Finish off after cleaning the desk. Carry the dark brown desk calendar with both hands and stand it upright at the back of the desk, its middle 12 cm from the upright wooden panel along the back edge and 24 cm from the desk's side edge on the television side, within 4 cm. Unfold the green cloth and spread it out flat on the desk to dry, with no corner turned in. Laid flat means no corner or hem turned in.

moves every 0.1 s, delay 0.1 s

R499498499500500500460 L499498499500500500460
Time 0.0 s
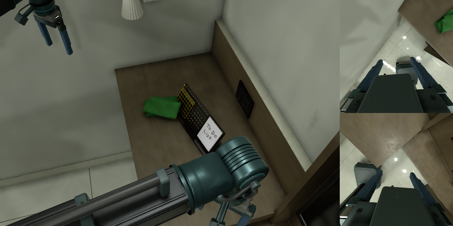C553 R529668300500600501586501450080e506605290 L408668442500600500586500449080e396605419

R500498502500500498460 L507498499500500496460
R502498506500500496460 L521497497500500491460
R504498511500499493500 L537495495500499484500
R506497516500499490500 L553490494501497478466
R507495520501499488466 L561484493500496474500
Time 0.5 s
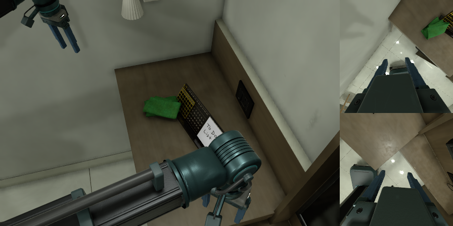C553 R531668304507600500587494450057e504605293 L421667440517598501586485450043e397605418

R508494521501499487500 L563478493499495472500
R509492522501498486500 L562472494499494472500
R510490521501497485500 L558467495499493472500
R512487521500497484500 L556462496498491472500
R513484521500497483500 L552458498497490473500
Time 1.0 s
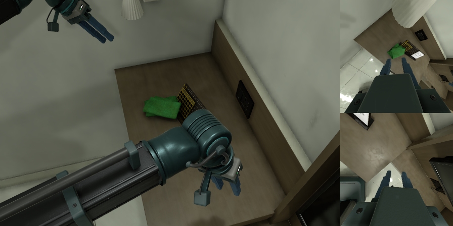C553 R536665316533595502584472453031e495605301 L455654438563578505573444460031e402605414

R515480523500496481500 L549456500496490473500
R517476525500495479500 L546453501495489474500
R518471526499493477500 L542454503495488475500
R519465528498492475500 L540455505494487477500
R517460530498491475500 L534460506494487480500
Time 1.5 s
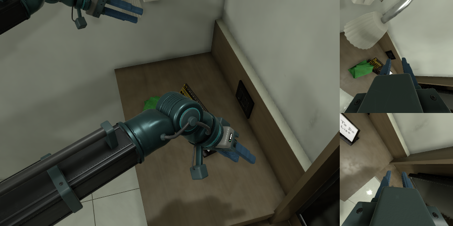C553 R546653330565575506571441461031e486605310 L481632439589542516545413479031e409605409

R515456532497489475500 L530464505495488482500
R511455533496487475500 L527469505495489485500
R507454536495486475500 L526474504495490487500
R502454538494486476500 L524478503496491489500
R497455540494485477500 L522482501497491491500
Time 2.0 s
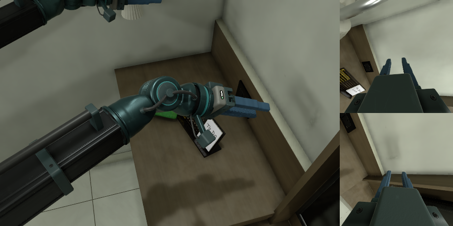C553 R553630349590540520543412480031e479605319 L497617442593518533521402495031e421605403

R492457542493484478500 L520484501497491492500
R487461544492483479500 L520485500497492492500
R485468539493484482500 L518488500497493494500
R486477529494488487500 L513492499498495496500
R491486516496493492500 L506494498499497498500
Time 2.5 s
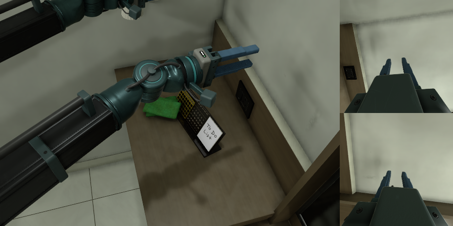C553 R547612371589510543511401501031e474605326 L508611443589508545508400503031e434605397

R495492506
hold
R499497499
L499497500
hold
L498498500500500500500
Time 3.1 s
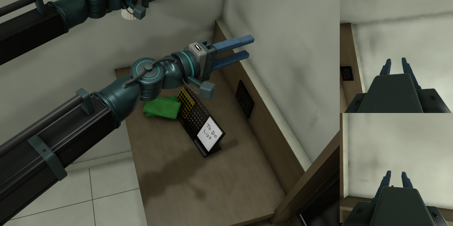C553 R546610374588507547506400503031e473605327 L510610443588507547506400503031e437605396

R499500499 L498499499
R499503499e501505501 L499503499e500505501
R499507499e500511501 L499507499e501511501
R499512500e500515501 L499512499e500515501
R499514500e500517501 L499514499e500517501
R498517499e500519501 L499517499e501519501
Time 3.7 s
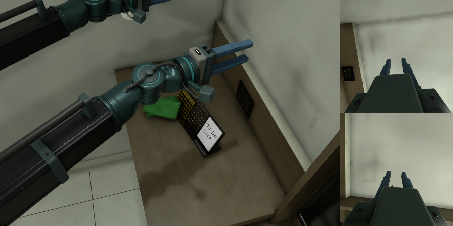C553 R546614374588507547506400504031e473609327 L509614443588507547506400503031e437609396

R498521499e500520500 L499521500e501520501
R499524499e501522501 L499524500e500522501
R499525500e501522501 L499525499e500522501
R499524499e501522501 L498524499e500522501
R499523499e501522501 L498523499e500522501
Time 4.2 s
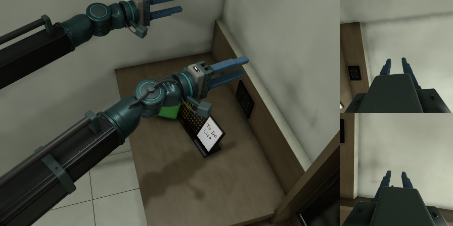C553 R546626374588509547507400504031e473621327 L510626443588508547507400504031e437621396

R499522499e501522501 L499522500e500522501
R499522500e500521501 L499522500e501521501
R499522500e500521501 L499522499e500521501
R498522499e500522500 L499522499e500522500
R498522499e500522500 L499522499e500522501
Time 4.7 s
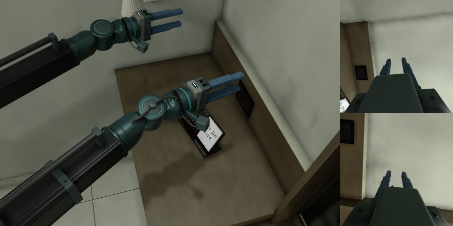C553 R546639374588509547508400504031e474633327 L509639443588509547508400504031e437633396

R499522499e501522501 L499522499e500522501
R499522500e501521501 L499522499e500521501
R499522500e501522501 L499522499e500522501
R499521499e500522501 L499521500e500522501
R499521499e500521500 L499521500e500521501
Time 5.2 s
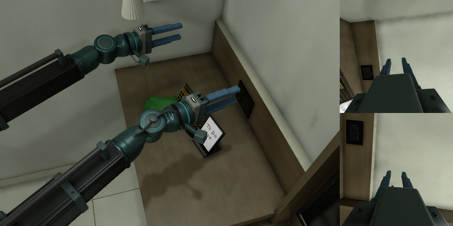C553 R546652374588509547508400504031e473646327 L509652443588509547508400504031e437646396

R499522499e500522500 L498522500e500522501
R499522500e500522501 L498522499e500522500
R499521499e500521501 L499521499e500521500
R499522499e500522500 L499521499e501522501
R499523499e500521500 L499523499e501521501
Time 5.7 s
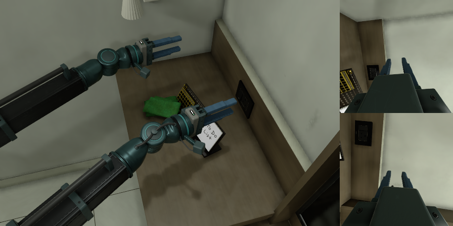C553 R546664374588509547507400504031e473658327 L509664443588508547507400504031e437658396

R499522500e500521501 L499522500e501521501
R499522500e500522501 L499522500e501522501
R499522500e500521501 L499522500e500521501
R499521499e500522500 L499522499e500522501
R499522499e500521500 L499522499e500521501
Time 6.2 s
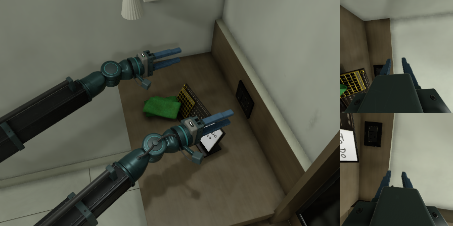C553 R546677374588509547508400504031e474671327 L509677443588509547508400504031e437671396

R499522499e500522500 L499521499e500522501
R499521500e500521501 L499521499e500521501
R499521500e500522501 L499521500e500522501
R499520499e500522500 L499520500e501522501
R499516499e500521500 L499516500e500521501
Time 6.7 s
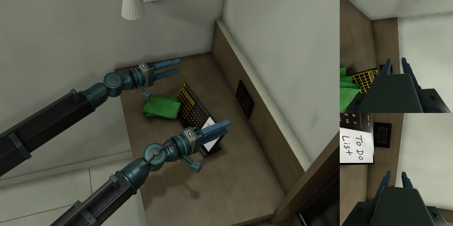C553 R546689374588509547507400504031e474683327 L509689443588508547507400504031e437683396

R499512499e500518500 L499512499e500518500
R499508500e500512501 L499508499e500512500
R499504500e500507501 L499504499e500507501
hold
hold
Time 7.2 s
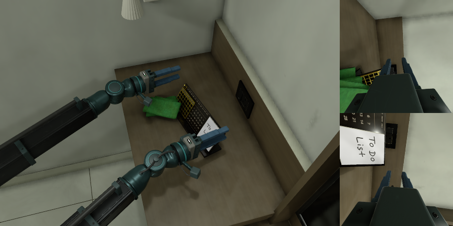C553 R546696374588507547506400503031e473691327 L509696443588507547506400503031e437691396

hold
R501506498499500503500 L501506499498501503500
R504515496497501506500 L503514498497501506500
R506523496494501510500 L504523498495501510500
R505529498493500513500 L504529498493500513500
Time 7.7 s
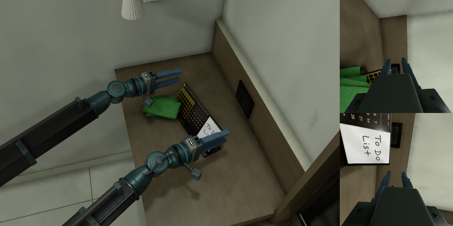C553 R547701373588514546513401507031e474692327 L510701442588514545512401506031e437692396

R504529501493500513500 L504530500493499514500
R503527504494500512500 L505527500494499512500
R500522508495499510500 L504522499495499510500
R497515510496499507500 L504516496496499508500
R495508510498500504500 L504508492
